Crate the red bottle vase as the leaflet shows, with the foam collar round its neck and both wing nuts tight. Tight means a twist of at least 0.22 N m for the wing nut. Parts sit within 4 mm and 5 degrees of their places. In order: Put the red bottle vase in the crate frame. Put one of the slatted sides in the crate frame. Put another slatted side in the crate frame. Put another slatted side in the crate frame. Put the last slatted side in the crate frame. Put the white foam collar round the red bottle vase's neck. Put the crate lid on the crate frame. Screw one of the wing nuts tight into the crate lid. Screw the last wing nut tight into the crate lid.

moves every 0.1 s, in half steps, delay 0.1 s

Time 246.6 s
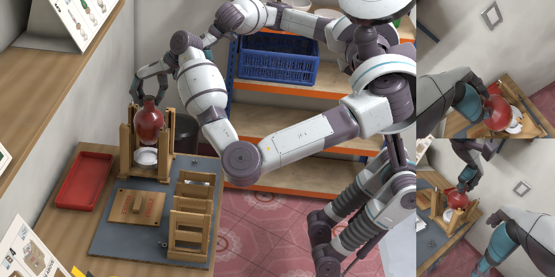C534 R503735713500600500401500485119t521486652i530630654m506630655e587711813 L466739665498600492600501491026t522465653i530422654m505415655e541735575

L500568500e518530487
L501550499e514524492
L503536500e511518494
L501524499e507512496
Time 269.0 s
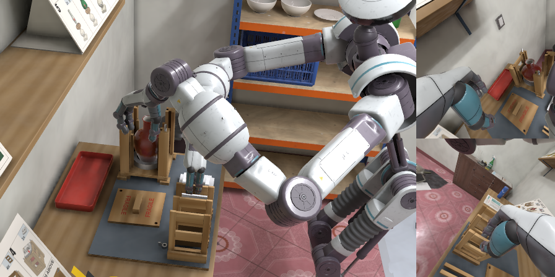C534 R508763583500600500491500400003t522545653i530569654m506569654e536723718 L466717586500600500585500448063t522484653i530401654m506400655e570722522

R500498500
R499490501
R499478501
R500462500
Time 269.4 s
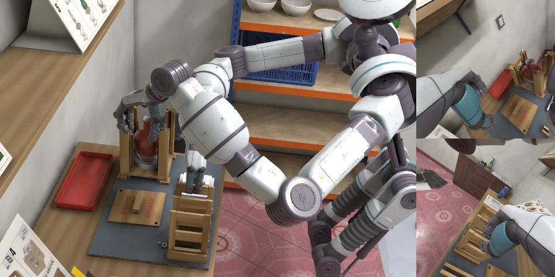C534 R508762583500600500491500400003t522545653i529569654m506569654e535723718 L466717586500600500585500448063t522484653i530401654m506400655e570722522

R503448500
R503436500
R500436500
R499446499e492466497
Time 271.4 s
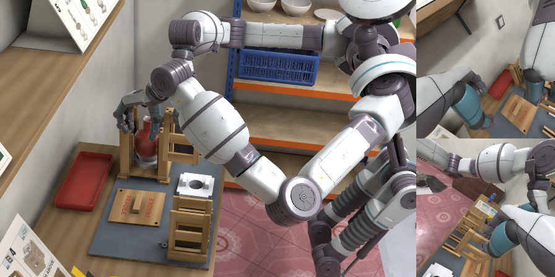C534 R495716613500600498492498400003t522545653i529569654m506569654e534701738 L466717586500600500585500448063t522484653i530401654m506400655e570722522

R467432572
R470434572e507464535
R470434572500500500500e507464533
R467438572e508466531
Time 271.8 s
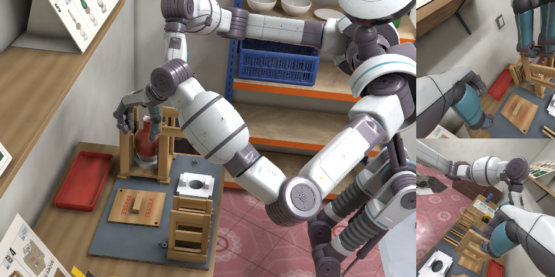C534 R489702629500600498491498400003t522545653i529569654m506569654e536694746 L466717586500600500585500448063t522484653i530401654m506400655e570722522

R464442572e510466530
R460454576
R454464585
R454490590499500499500
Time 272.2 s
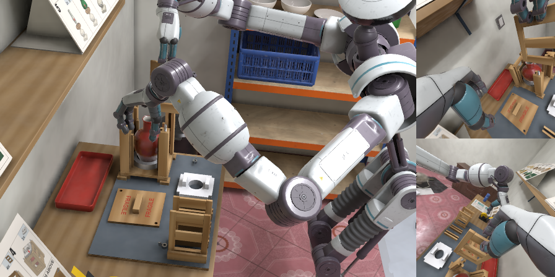C534 R481689645500600498492498400003t522545653i529569654m506569654e538687753 L466717586500600500585500448063t522484653i530401654m506400655e570722522

R460516590
R463540588e515522541
R463550582e518522541
R466556576e517526537
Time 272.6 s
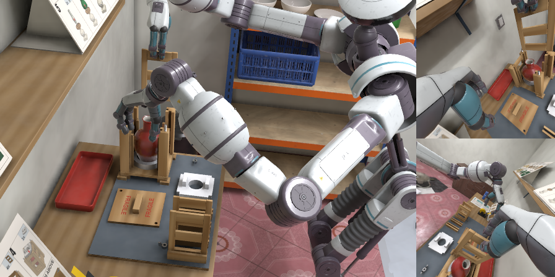C534 R472692665501600497492497400003t522545653i529569654m506569654e541690761 L466717586500600500585500448063t522484653i530401654m506400655e570722522

R469556568e514526531
R480550545
R493540521
R500524506
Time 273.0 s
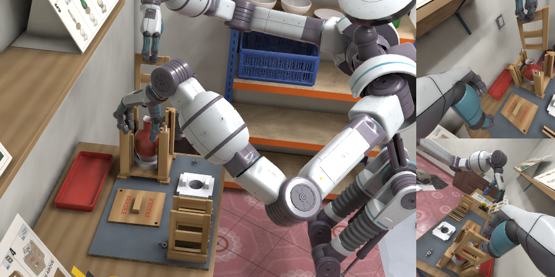C534 R466703679501600497492497400003t522545653i529569655m506569654e544696768 L466717586500600500585500448063t522484653i530401654m506400655e569722522

R500510500
R501504499
hold
R500500500
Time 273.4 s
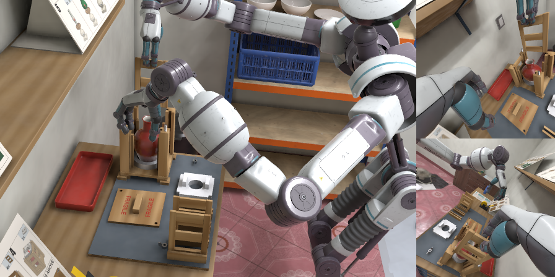C534 R466707679501600497492497400003t522545653i529569655m506569654e545698769 L466717586500600500585500448063t522484653i530401654m506400655e569722522

hold
R500500500500498500500
R501500499499498499500
hold
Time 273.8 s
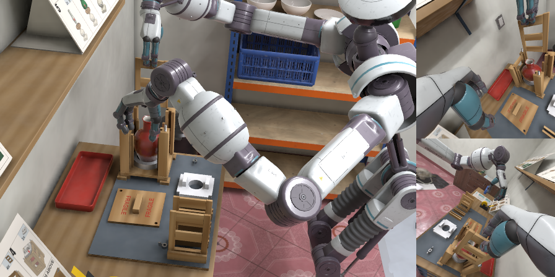C534 R466707679501600497492497400003t522545653i529569655m506569654e545698769 L466717586500600500585500448063t522484653i530401654m506400655e569722522

R501504499
R500508500
R500510500
R500512500t500513496i500490496
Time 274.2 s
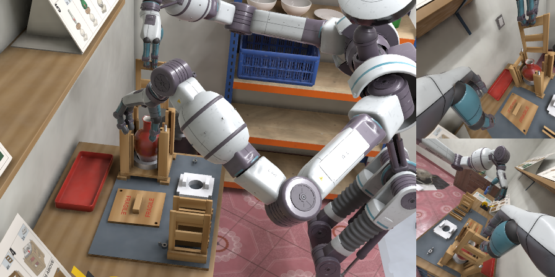C534 R467708679502600496492497400003t522545653i529569655m506569654e545699769 L466717586500600500585500448063t522484653i530401654m506400655e569722522

R500516500
R501518501
hold
R500504500
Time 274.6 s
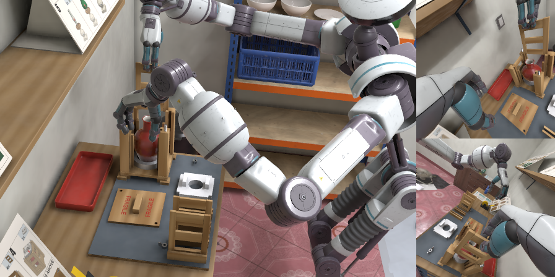C534 R467711679501600497492497400003t521545653i529568654m506569654e545701770 L466717586500600500585500448063t522484653i530401654m506400655e569722522

hold
hold
R499520499
R499542499
R501566499e510532510
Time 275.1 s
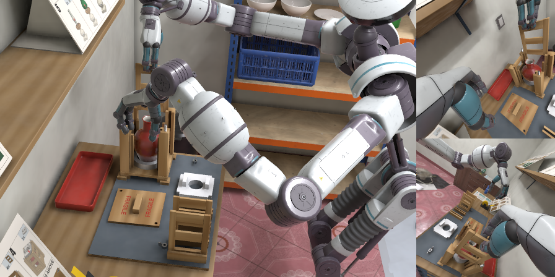C534 R466713679501600496492497400003t521545653i529568654m506569654e546702770 L466717586500600500585500448063t522484653i530401654m506400655e569722522

R503578497e514538514
R503588497e514544511
R501592499e514546509
R500592500499500501500e516546507
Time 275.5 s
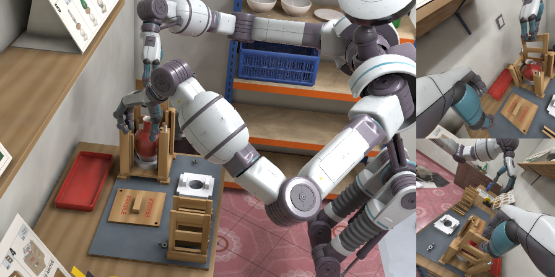C534 R467730679502600497492497400003t521545653i529568654m506569654e548710772 L466717586500600500585500448063t522484653i530401654m506400655e569722522

R501592501e516546507
R501582501e514540506
R501566501
R500542500
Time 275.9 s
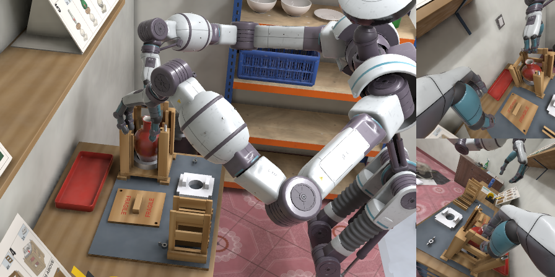C534 R467749679501600496492496400003t521545653i529568654m506569654e551720773 L466717586500600500585500448063t522484653i530401654m506400655e570722522

R500528500t500510497i500493498m500497499
R499512501t500503499i500498499m500499500
Rt500499500i500501500m500501500
hold
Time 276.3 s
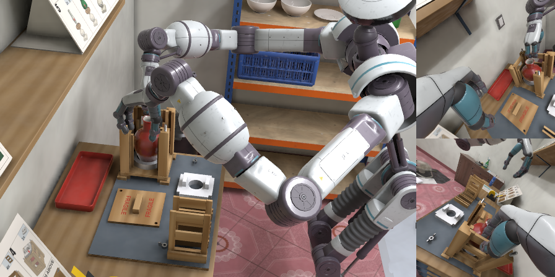C534 R467755679501600496492496400004t521545653i529569655m505569654e552723773 L466717586500600500585500448063t522484653i530401654m506400655e570722522

Rt500499500i500501500m500501500
Rm500501500
Rt500497500i500503500m500503500
Rt500494500i500506500m500506500
Rt500495500i500506500m500506500
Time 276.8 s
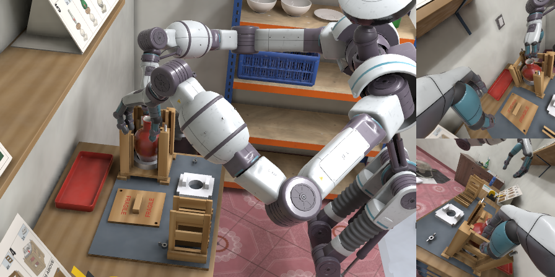C534 R467755679501600496492496400010t521541653i529572654m505572654e552723773 L466717586500600500585500448063t522484653i530401654m506400655e570722522

R503488500t500499500i500503500m500503500 L500500492
R506466500t500498500i500504500m500504500 L500500472
R507442493t500495500i500506500m500506500 L500500449
R507424479t500495500e484460493 L502502434499500501500
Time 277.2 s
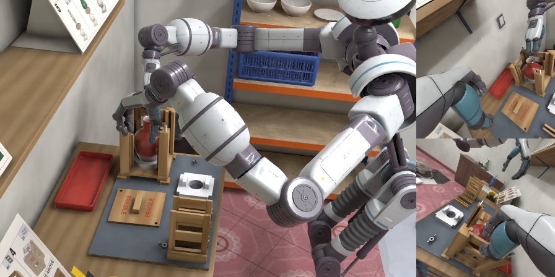C534 R467751679501600496492496400020t521538653i529578654m505578654e552722773 L466717582500600500585500448063t522484653i530401654m506400655e570721521

R513428456503502500500 L503502432
R523450427 L502500442
R533480405 L502500462
R534492398 L499500482
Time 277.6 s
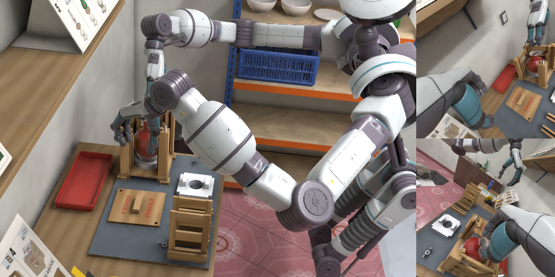C534 R471738667501600497491497400028t521534653i530582654m505582654e548715770 L466717569500600500585500448063t522484653i530401654m506400655e576720516

R536498400500500500500e478498455
R540500401e479496456
R541500400
R543498396501500501500
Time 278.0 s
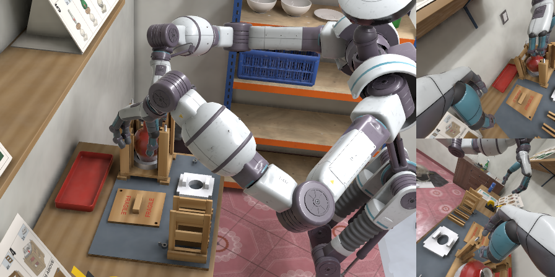C534 R479738646501600498491498400028t521533653i530582654m505582654e543715760 L466717568500600499585500448063t522484653i530401654m506400655e576720516

R539498394
R534498395e479494436
R533502400e482494436
R534504404e483496435
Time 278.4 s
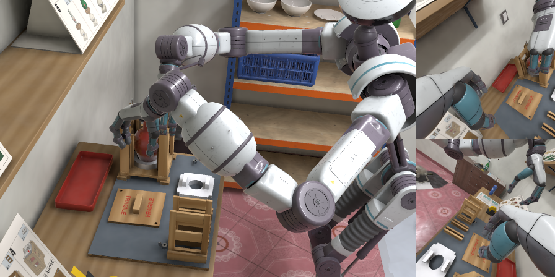C534 R487737623501600499491499400028t521533653i530582654m505582654e538714746 L466717567500600499585500448063t522484653i530401654m506400655e576720516

R533508405500502500500e486500432
R531512404e488500431
R533516403
R537522404500500503500
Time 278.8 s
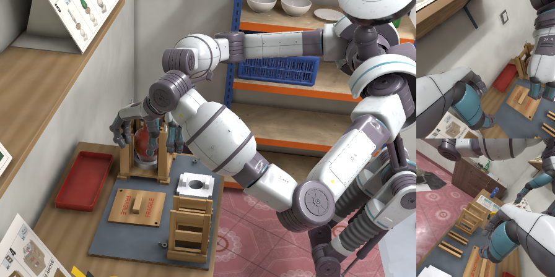C534 R494740602501600500490500400028t521533653i530582654m505582654e534713731 L466717568500600499585500448063t522484653i530401654m506400655e576720516

R540526404
R543526401
R544526400e502502422
R541528405e500484429
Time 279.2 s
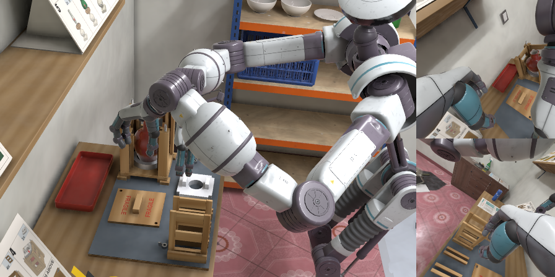C534 R502745580501600500490500400028t521533653i530582654m505582654e533715714 L466717568500600499585500448063t522484653i530401654m506400655e576720516

R529534427e497466449
R516540459e494468477
R504536487500502500500e497480497
R499520501e499494504
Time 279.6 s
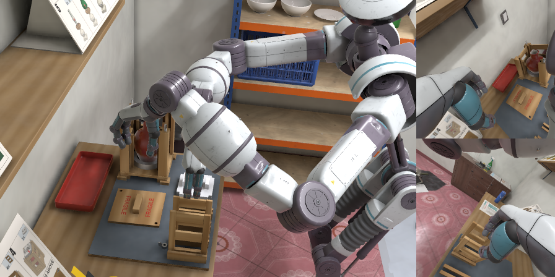C534 R508753567500600501490501400028t521533653i530582654m505582654e533709703 L466717567500600499585500448063t522484653i530401654m506400655e576720516

R497504503499500501500e500498506
hold
hold
hold
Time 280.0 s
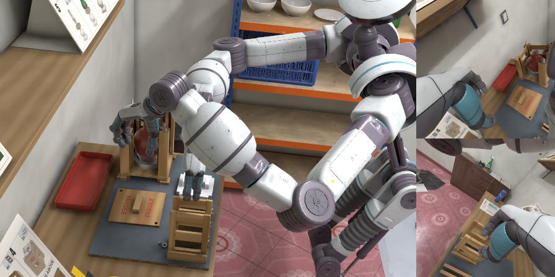C534 R507754567500600500490500401028t521533653i530582654m505582654e533708703 L466717568500600499585500448063t522484653i530401654m506400655e576720516

R497522500e499494504
R497540500t500502500i500499500m500498500e497490503
R496544501499498499500t501501500m500499500e500500503
R496534501t501505499i500498499
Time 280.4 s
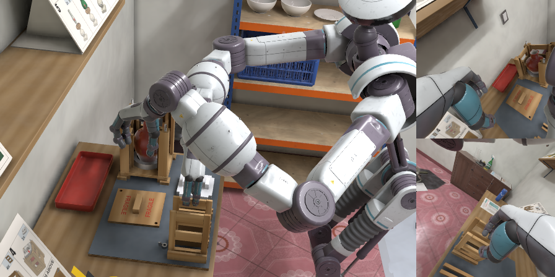C534 R507760567500600501490501400027t521534653i530582654m505581654e532708703 L466717568500600499585500448063t522484653i530401654m506400655e576720516

R499520501t500501500i500499500m500499500
R500508500i500501500m501500500
Rt500504500i500498500m500498500
Rt500500501i500500501m500499500
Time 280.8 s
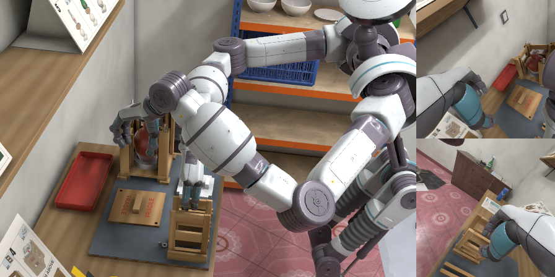C534 R506763567500600500491500400025t521536653i529581654m506581654e533709704 L466717568500600499585500448063t522484653i530401654m506400655e576720516

Rt500503500i500496500m500495500
Rt500504500i500496500m500495500
Rt500505500i500494500m500495500
Rt500504500i500495500m500495500
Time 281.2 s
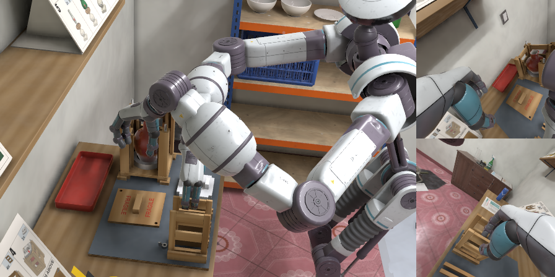C534 R507763567500600500491500400016t522540653i529577654m506576654e533709703 L466717568500600499585500448063t522484653i530401654m506400655e576720516

Rt500504500i500495500m500495500
Rt500505500i500495500m500495500
Ri500495500m500495500
Rt499500500i500495500m500499500
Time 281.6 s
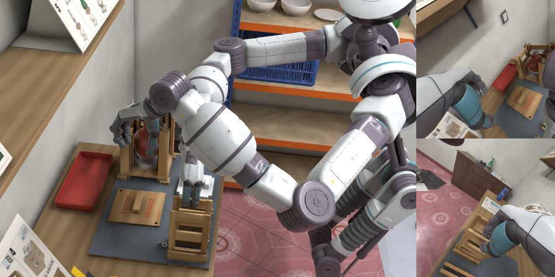C534 R507763567500600500491500400006t522544654i529571655m506571655e533709703 L466717568500600499585500448063t522484653i530401654m506400655e576720516

Rt500504499i500498499m500499499
Rt501510497i500496498m500498498
Rt501515495i500493497m500496498
Rt501515495i500491497m500495498
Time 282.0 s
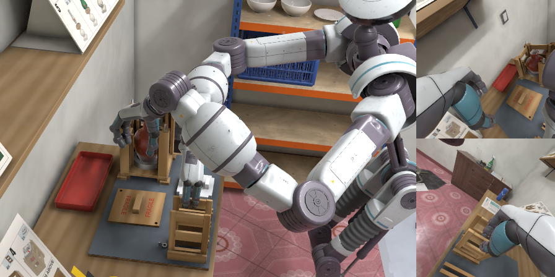C534 R507763567500600500491500400004t522546653i530570655m506570654e533709703 L466717568500600499585500448063t522484653i530401654m506400655e576720516

R500490500
R497478500m501494498
R497462500
R500448500
R501434499e493450499
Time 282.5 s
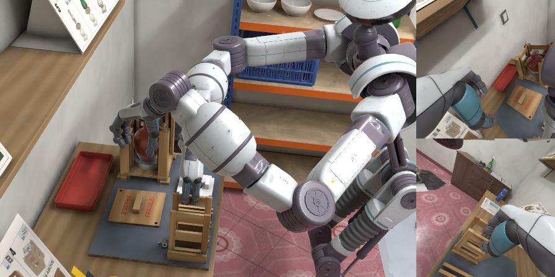C534 R506759567500600500491500400003t522546653i530569655m506570655e533707703 L466717568500600499585500448063t522484653i530401654m506400655e576720516

R500432497e493426499
R499444499e496436499
R499462499
R499484501
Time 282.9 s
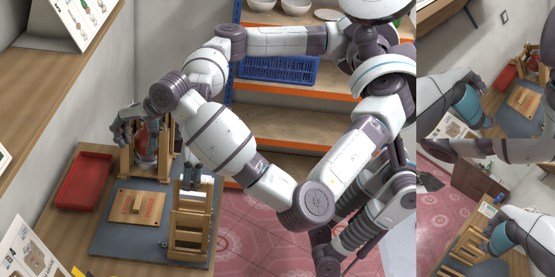C534 R506745567500600500491500400003t522546653i530569655m506570655e531695703 L466716568499600499585500448063t522484653i530401654m506400655e576720516

R497494500
hold
hold
R491482514
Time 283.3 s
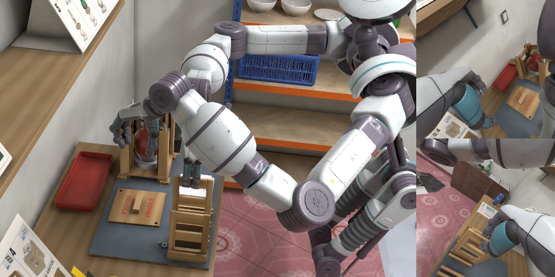C534 R506743567500600500491500400003t522546653i530569655m506570655e531694703 L466717568500600499585500448063t522484653i530401654m506400655e576720516

R480462531
R469440551
R464428561e497466545
R463422565e498462549
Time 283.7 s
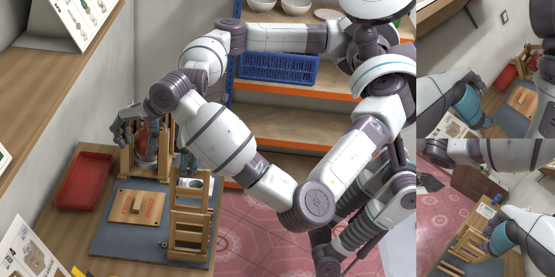C534 R502736573500600500491500400003t522546653i530569655m506570655e531691708 L466717567500600500585500448063t522484653i530401654m506400655e576720516

R466422568e501464550
R466424568e503468548
R463422568500500500500e504468544
R463428568e504472541
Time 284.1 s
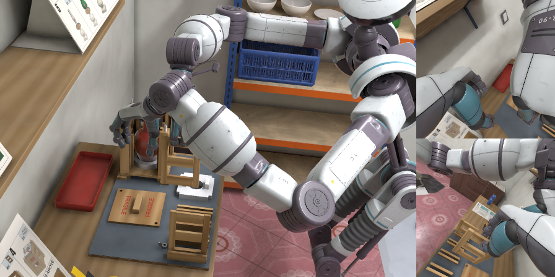C534 R495719587500600499491499400003t522546653i530569655m506570655e531683719 L466716567499600500585500448063t522484653i530401654m506400655e576720516

R464424569499500499500e506468540
R464426569e507470538
R463422571e507466533
R462428572e507470530
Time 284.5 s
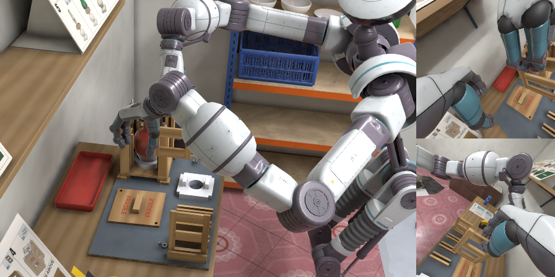C534 R487703602500600498491498400003t522546653i530569655m506570655e532677728 L466717568499600499585500448063t522484653i530401654m506400655e576720516

R459434575e508474531
R457448579e507482530
R456462583e508488534
R449480587500498500500e510496538
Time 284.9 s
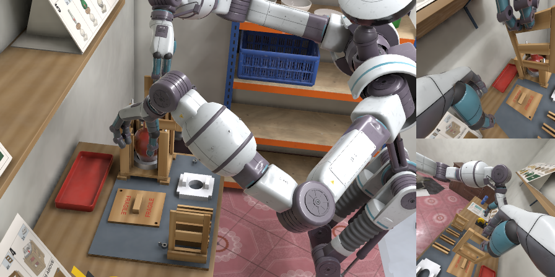C534 R479689619500600498491498400003t522546653i530569655m506570655e534672736 L466717567499600500585500448063t522484653i530401654m506400655e576720516

R443494590e507502533
R446512587500500500500e506514534
R453528578e506520534
R466560551t502514495e504536530
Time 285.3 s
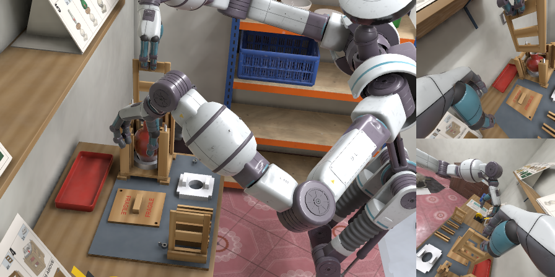C534 R467687638500600497492497400003t522546653i530569655m506570655e536673743 L466716568499600499585500448063t522484653i530401654m506400655e576720516

R482576521500500500500e501542521 L500498500
R494576506e501542516
R500552503e501528513
R503530503e503516511
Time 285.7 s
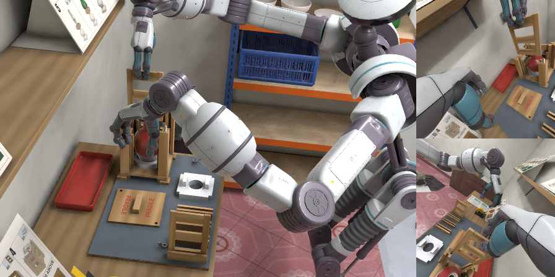C534 R463702645500600497491497400003t522546653i530569655m506569655e536681748 L466717568500600499585500448063t522484653i530401654m506400655e576720516

R504520501
hold
R499500499
hold
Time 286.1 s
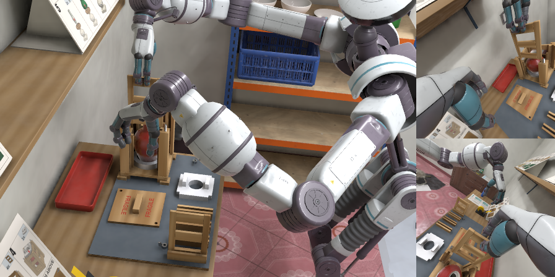C534 R463706646500600497491497400003t522546653i530569655m506569655e537684750 L466717568499600499585500448063t522484653i530401654m506400655e576720516

hold
R501502501496498501500
R501506501494496503500
R500510503
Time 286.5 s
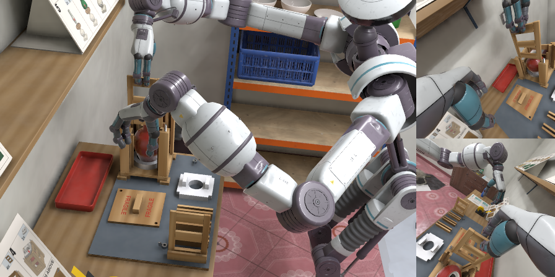C534 R463706645500600496492496400003t522546653i530569655m506569655e537684750 L466717567500600499585500448063t522484653i530401654m506400655e576720516

R500508503
R501508501
R501510501
R500512500
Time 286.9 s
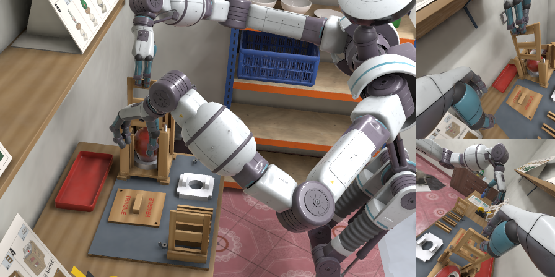C534 R463708646499600495493495400003t522546653i530569655m506569655e537686751 L466717568500600499585500448063t522484653i530401654m506400655e576720516

R500514500
R500516500
R500516500
R500510497
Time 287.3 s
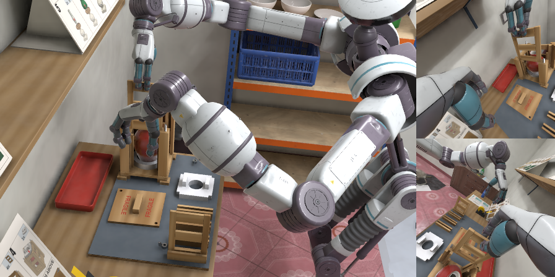C534 R463711646499600495493495400003t522546653i530569655m506569655e537688752 L466717568500600499585500448063t522484653i530401654m506400655e576720516

hold
R500500500
hold
hold
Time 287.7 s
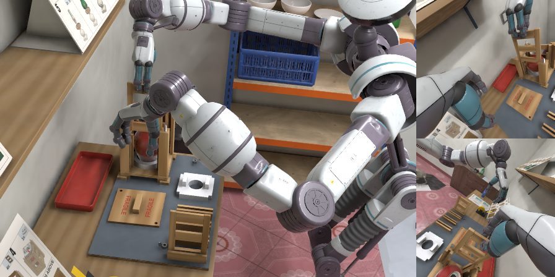C534 R463713646499600495493495400003t522546653i530569655m506569655e537689752 L466717568500600499585500448063t522484653i530401654m506400655e576720516

hold
R500520500
R501544501e504520510
R500570503e506532511
R499580501e506540511
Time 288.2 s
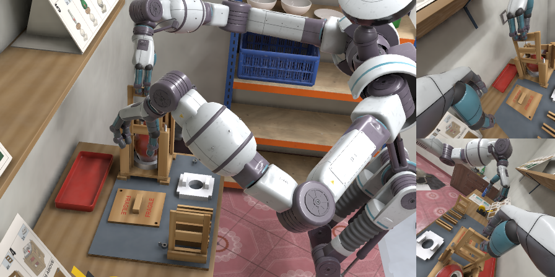C534 R463717646499600495493495400003t522546653i530569655m506569655e537691753 L466717567500600499585500448063t522484653i530401654m506400655e576720516

R499590499t502513496i499490496e506548509
R500594497e507550507
R500590500499500501500e507546507
R500588503e508546506
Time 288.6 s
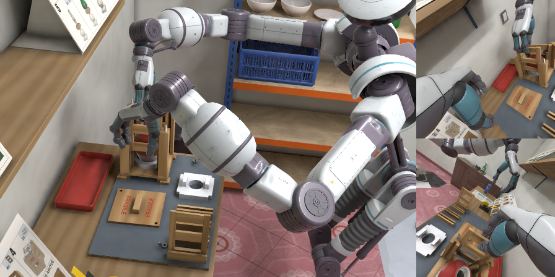C534 R463736646499600495493495400003t522546653i529569655m506569655e538701754 L466717568500600499585500448063t522484653i530401654m506400655e576720516

R499580504e507542501
R499564501e506534500
R500546500e503524500
R503528500t501510497i500493497m500496498
